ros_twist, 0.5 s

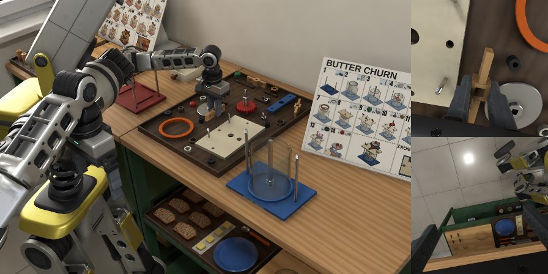R 250 -198 350, 0 0 -100, -91 41 0, 110. L 218 524 58, 0 0 -100, -92 39 0, 21. Base. Camera 756 -806 970, -33 75 -58, 93 35 -7

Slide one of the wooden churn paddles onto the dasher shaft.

right_twist: {linear: {x: 0.000, y: 0.000, z: 0.000}, angular: {x: 0.00, y: 0.00, z: 0.00}}
right_gripper: {position: 0.110}
left_twist: {linear: {x: 0.056, y: -0.046, z: 0.126}, angular: {x: -0.01, y: 0.01, z: -0.39}}
left_gripper: {position: 0.000}
cmd_vel: {linear: {x: 0.000, y: 0.000}, angular: {z: 0.000}}
